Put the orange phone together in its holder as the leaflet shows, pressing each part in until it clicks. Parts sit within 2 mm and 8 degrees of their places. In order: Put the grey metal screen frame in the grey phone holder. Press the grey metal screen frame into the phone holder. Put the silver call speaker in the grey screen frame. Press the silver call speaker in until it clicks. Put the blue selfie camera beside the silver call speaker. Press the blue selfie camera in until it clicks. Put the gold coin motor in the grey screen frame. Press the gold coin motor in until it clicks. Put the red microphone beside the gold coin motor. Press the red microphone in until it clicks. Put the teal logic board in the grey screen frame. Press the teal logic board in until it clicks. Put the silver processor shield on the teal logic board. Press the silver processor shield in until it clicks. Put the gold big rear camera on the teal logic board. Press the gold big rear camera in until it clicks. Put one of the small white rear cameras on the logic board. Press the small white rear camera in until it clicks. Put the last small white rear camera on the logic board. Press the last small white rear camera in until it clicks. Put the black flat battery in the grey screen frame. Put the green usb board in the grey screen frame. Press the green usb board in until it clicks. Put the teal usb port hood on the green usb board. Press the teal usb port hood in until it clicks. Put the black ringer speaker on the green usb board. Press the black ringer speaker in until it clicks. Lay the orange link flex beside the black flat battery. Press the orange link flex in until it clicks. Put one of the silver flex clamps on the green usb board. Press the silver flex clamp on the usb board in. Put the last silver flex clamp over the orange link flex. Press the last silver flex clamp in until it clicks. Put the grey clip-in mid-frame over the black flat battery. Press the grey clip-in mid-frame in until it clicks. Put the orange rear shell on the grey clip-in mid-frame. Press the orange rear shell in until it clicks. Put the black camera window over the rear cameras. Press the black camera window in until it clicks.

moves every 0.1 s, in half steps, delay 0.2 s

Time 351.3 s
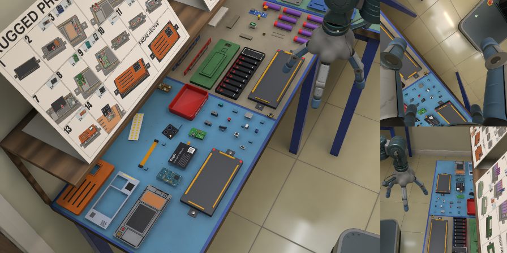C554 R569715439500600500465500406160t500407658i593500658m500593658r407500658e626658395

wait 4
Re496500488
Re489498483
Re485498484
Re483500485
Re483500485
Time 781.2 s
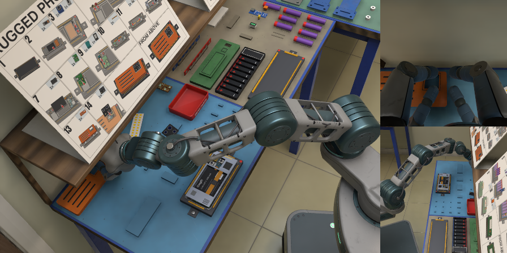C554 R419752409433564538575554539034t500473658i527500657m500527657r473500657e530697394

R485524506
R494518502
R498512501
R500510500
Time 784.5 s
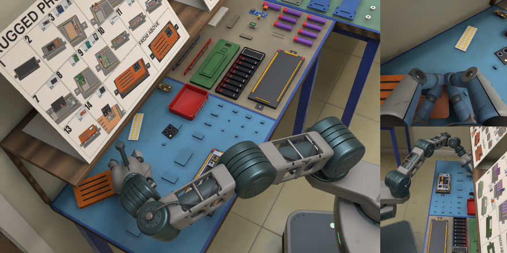C554 R438759403471564571582555483006t500492655i510500655m500517658r484500658e515706366

Rt500486502i513500502m500507500r492500500
Ri509500502m500508501r491500501
R499496498m500506501r491500502
R499488498m500502501r492500503
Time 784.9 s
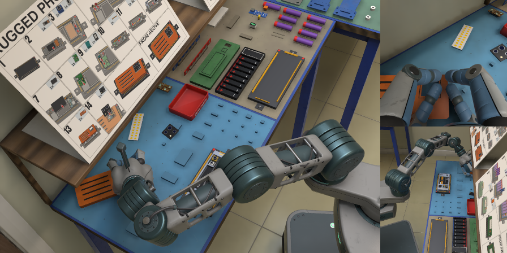C554 R439759402473564572582554482022t500479657i519500656m500520656r482500656e514707364

R500478500m500499500r493500502
R501470502r498500501e503474497
R500470500r502500500e504468494
R501480497e501478493
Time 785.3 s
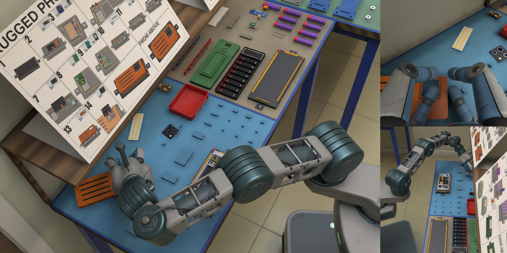C554 R439756402473564572582554482030t500476657i523500657m500525658r473500658e514705364

Rr503500499
hold
Rr501500500
R498498501500498500500t500494500i508500500m500506500r494500500
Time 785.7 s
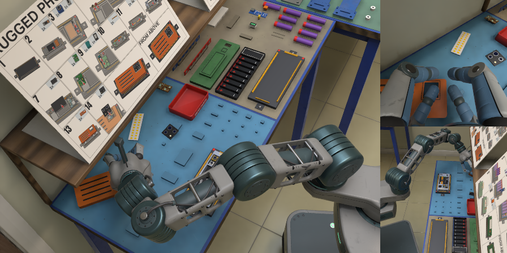C554 R439752402474564572582554482029t500476657i523500657m500524657r475500658e515701363

R496492500501482502500t500482500i519500500m500518500r482500500
R490486498503460503500t500476501i530500500m500529500r471500500
R485480495506440504500t500472501i532500500m500532500r468500500
R477482488506424504500t500478500
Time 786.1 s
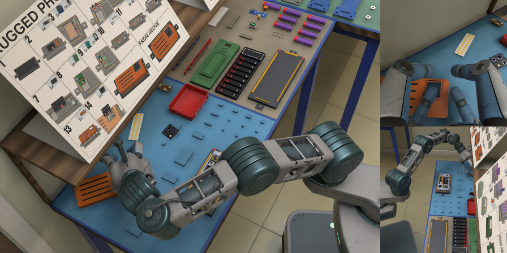C554 R438751402466563570583555491052t500464657i535500657m500535658r465500658e517699365

R474484485505416507500
R471488484503414507500
R469492483501414508500
R467494484499414509500
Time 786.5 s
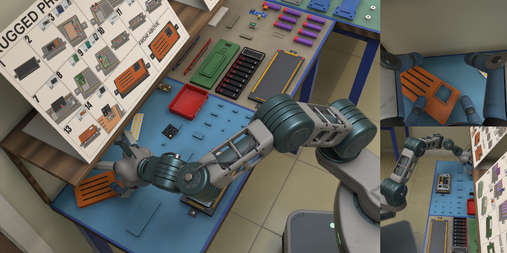C554 R432747399432558544573557538104t500438658i561500657m500561658r439500658e535688384

R468494485498414510500
R467496488497416508500
R473498492497432508500
R483500496496450506500
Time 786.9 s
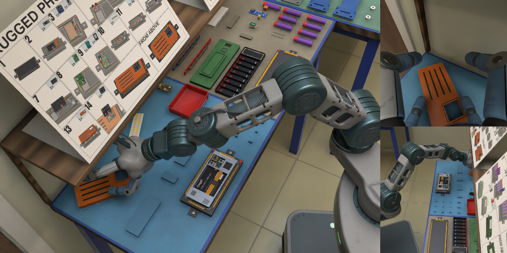C554 R424746394415553496534559573105t500438658i562500657m500562658r438500658e545684404

R492500497495472504500
hold
hold
hold
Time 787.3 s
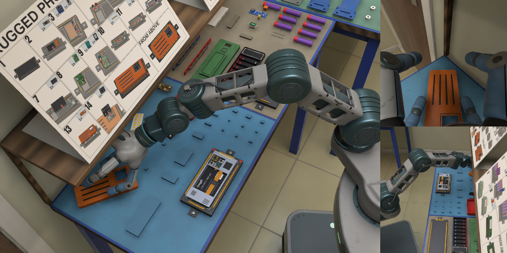C554 R421746392419550471509561579105t500438658i562500657m500562658r438500658e541688416

hold
hold
R500510500e494496500
R500520500500498500500
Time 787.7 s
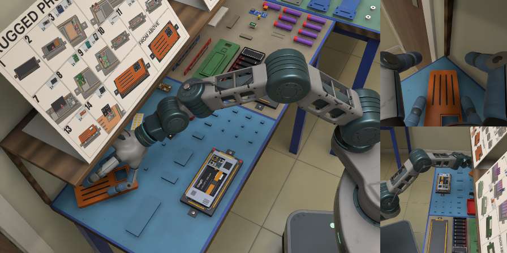C554 R421746392419550470509561578105t500438658i562500657m500562658r438500658e541689416

R500526500
R499524503
R500516500
R502512499
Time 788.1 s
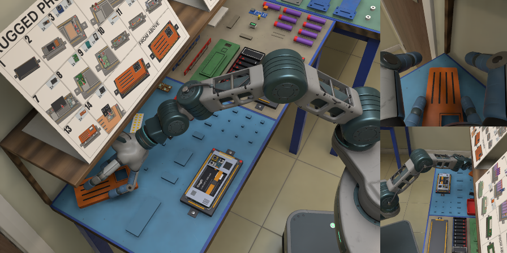C554 R421750392419550469508561578105t500438658i562500657m500562658r438500658e539689417

R500508500
R500508500t500506500i494500500m500494500r505500500
Rt500512500i488500500m500488500r511500500
Rt500503500i499500500m500499500r501500500
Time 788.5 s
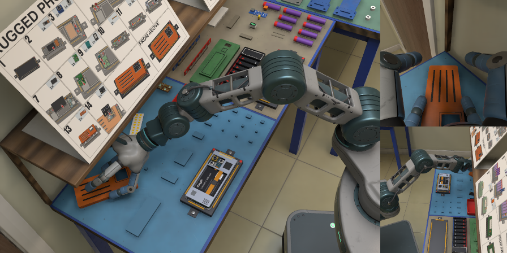C554 R421752392419550469508562578105t500438658i562500657m500562658r439500657e539690417

Rt500503499i494500499m500493499r508500499
Rt500506499i488500498m500486498r516500498
Rt500513498i478500496m500478496r524500496
Rm500477496r525500496
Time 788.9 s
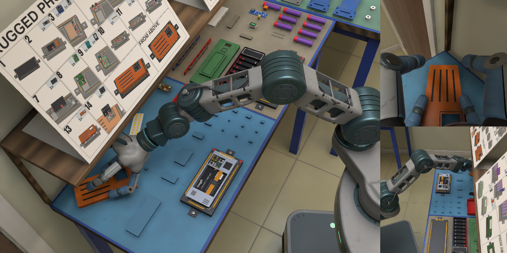C554 R421752392419550469508562578092t500445657i554500657m500557657r443500657e539690417

Ri489500498
Rt500494502i512500503m500493500r507500500
Rt500493502m500491500r509500500
Rm500490500r510500500
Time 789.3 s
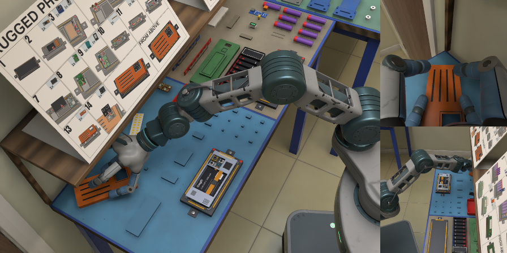C554 R421752392419550469508562578081t500457656i535500654m500557657r443500657e539690417

R498506501m500489500r512500500
Rm500487499r513500499
Rm500486499r514500499
R498502501m500485498r516500498
R500496500m500484498r517500498
R500486500m500483498r518500498
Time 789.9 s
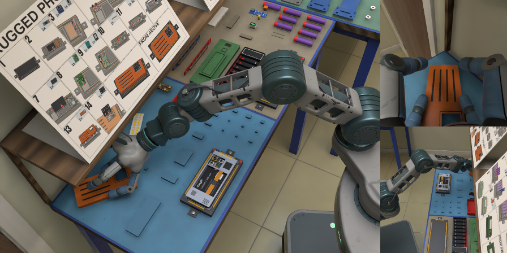C554 R421752392419550469508562578087t500450658i550500657m500557658r443500658e539690417

R499474498m500481497r520500497
R500470500m500480497r521500497
R500474500m500479497r522500497
R500484500m500478496r523500496
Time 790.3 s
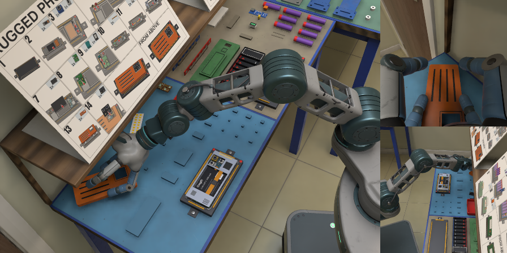C554 R421749392419550469508562578087t500450658i550500657m500557658r443500658e539689417

Rm500476496r525500496
Rm500475495r526500495
Rm500474495r527500495
R504498500m500473494r528500494
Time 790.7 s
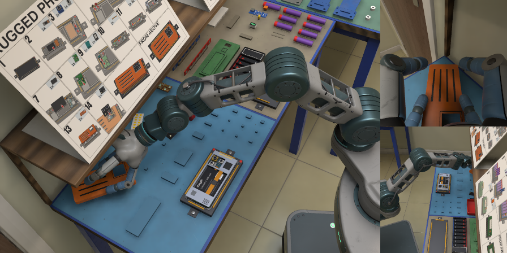C554 R421746392419550469508561578087t500450658i550500657m500557658r443500658e540687417

R524494501500494500500m500472494r530500494
R553488502502486499500m500470493r531500493
R582484504502478499500m500469493r532500493
R604486504500472500500m500468493r533500492
R612488503499468498500m500467492r534500492e568480538
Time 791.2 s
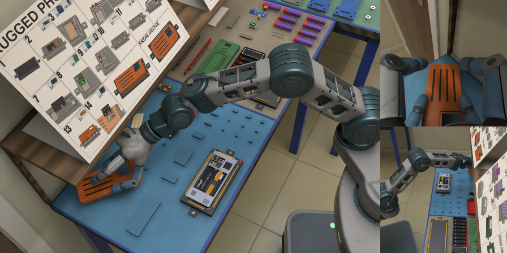C554 R427745392421550466504561579087t500450658i550500657m500557658r443500658e544685419

R614488502499468498500m500466491r535500491e565484535
R614490502501468497500m500465491r537500490e559486531
R616494501501466497500m500464490r538500490e558490530
R614496502499466498500m500463490r539500489e551490528
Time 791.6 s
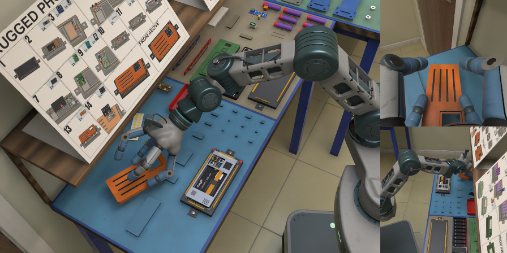C554 R450742392429550450488561579087t500450658i550500657m500557658r443500658e559680426

R614498502499468498500m500461489r540500489e545488524
R614504502501468497500r541500488e546496522
R609508501501468497500m500459488r542500487e541500520
R588510502499474498500m500458487r543500487e527502517
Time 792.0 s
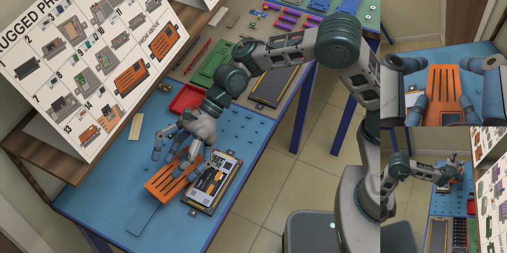C554 R475741392443551436470560574087t500450658i550500657m500557658r443500658e571677431

R557514502499482498500m500457487r544500486e512500512
R530510500499490498500m500457486r545500486
Rm500456486
Rm500455486r546500485
